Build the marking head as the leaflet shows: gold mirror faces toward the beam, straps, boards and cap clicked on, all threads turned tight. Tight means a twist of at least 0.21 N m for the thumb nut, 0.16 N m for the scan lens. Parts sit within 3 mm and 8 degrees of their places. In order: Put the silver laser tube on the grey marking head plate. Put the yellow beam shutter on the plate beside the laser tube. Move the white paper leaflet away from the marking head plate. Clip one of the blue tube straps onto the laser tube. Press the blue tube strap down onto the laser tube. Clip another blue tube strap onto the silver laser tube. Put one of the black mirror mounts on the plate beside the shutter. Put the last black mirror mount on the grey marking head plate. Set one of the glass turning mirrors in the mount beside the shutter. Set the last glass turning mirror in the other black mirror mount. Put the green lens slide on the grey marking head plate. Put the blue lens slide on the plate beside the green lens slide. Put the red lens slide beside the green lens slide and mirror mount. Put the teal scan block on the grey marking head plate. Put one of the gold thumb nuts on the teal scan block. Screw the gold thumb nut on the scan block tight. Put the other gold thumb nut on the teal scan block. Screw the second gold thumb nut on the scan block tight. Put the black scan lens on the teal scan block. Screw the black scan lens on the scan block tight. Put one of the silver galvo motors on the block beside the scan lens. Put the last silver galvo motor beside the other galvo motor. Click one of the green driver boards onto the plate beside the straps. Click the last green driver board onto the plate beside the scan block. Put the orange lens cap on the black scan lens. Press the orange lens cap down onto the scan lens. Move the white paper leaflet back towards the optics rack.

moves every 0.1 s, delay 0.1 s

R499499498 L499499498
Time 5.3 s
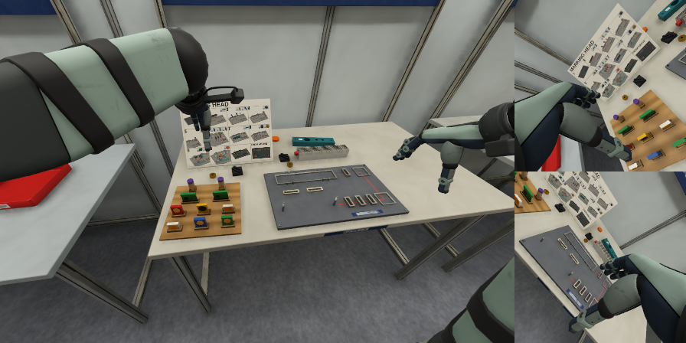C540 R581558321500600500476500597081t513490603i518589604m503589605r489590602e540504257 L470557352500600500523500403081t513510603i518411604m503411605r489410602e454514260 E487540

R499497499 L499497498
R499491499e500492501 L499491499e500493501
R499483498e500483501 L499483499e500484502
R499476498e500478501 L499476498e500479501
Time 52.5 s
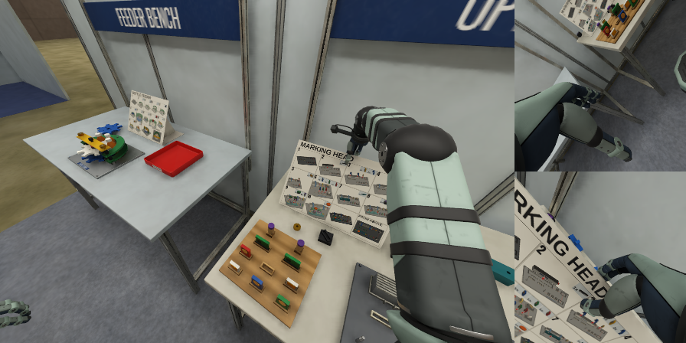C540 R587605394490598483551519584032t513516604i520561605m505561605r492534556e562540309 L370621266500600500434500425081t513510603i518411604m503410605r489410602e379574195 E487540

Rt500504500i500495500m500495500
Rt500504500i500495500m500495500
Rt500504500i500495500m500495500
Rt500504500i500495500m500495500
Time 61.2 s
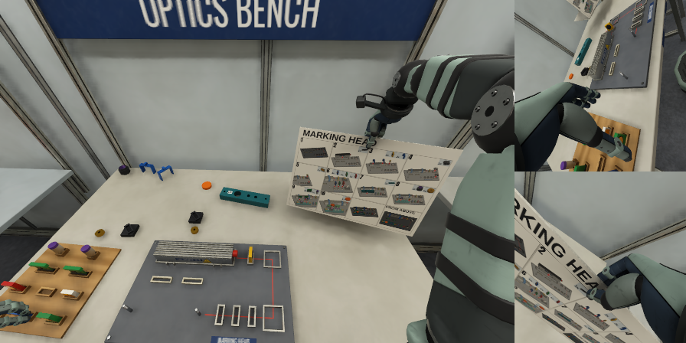C540 R583574367493598482532519593000t513532604i520541605m505542605r492536547e558513283 L370621266500600500434500425081t513510603i518411604m503411605r489410602e379574195 E487540

R500545499
R500541501
R502532500
R503522498
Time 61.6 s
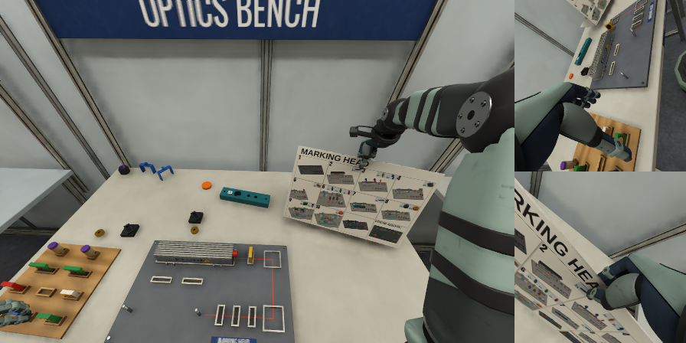C540 R583592366494598481530520593000t513532604i520541605m505542605r492536547e559515285 L370621266500600500434500425081t513510603i518411604m503411605r489410602e379574195 E487540

R504514501
R504509507
R504507512
R504506515
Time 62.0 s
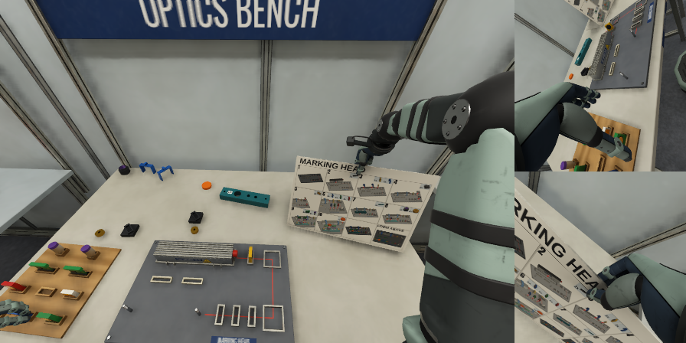C540 R584598369494598482530519593000t513532604i520541605m505542605r492536547e560518290 L370621266500600500434500425081t513510603i518411604m503410605r489410602e379574195 E487540

R506505515
R506504513
R505504512
R505504512
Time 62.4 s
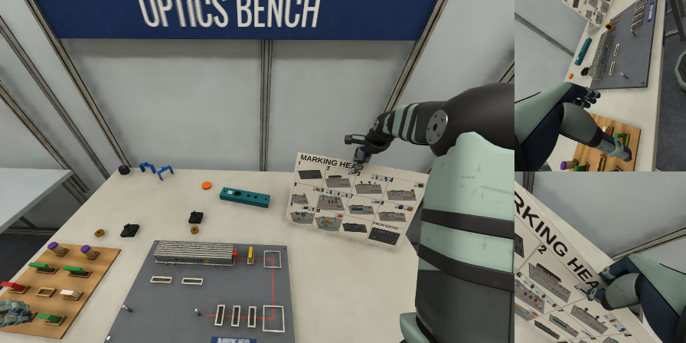C540 R586601375494598481530520593000t513532604i520542605m505542605r492536547e562522294 L370621266500600500434500425081t513510603i518411604m503411605r489410602e379574195 E487540

R505505513
R506505514
R506505514i494483490
R506505514
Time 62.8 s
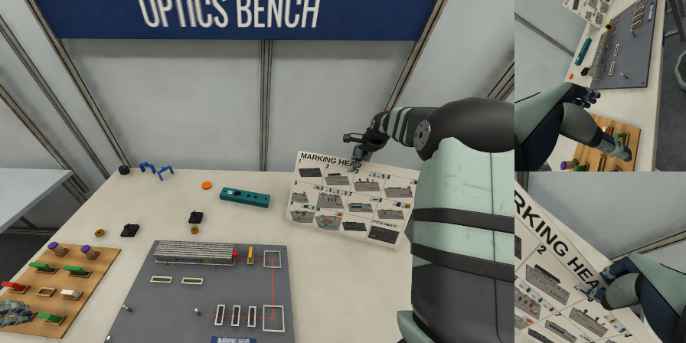C540 R588603381494598481530520593000t513533604i520542605m505542605r492536547e564527299 L370621266500600500434500425081t513510603i518411604m503411605r489410602e379574195 E487540

R506505513
R505504512
R504502508501500500500
hold
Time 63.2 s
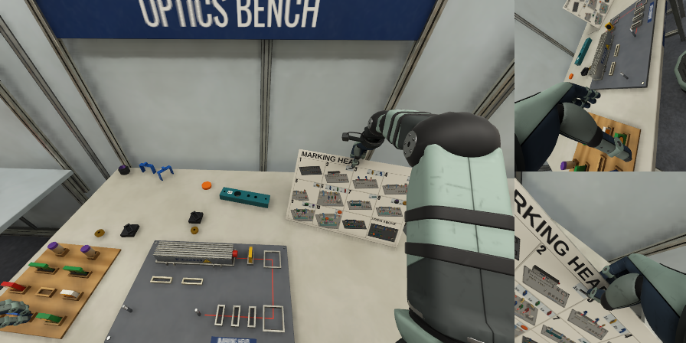C540 R590605387494598481530520593000t513533603i520542605m505542605r492536547e566533304 L370621266500600500434500425081t513510603i518411604m503410605r489410602e379574195 E487540

hold
Rt504528486i495484492m499486491
Rt502513495i497493497m500493497
Rt500499500i501500500m500499500
R501499499i501500500m499500500
R502492503i501500499m500501499
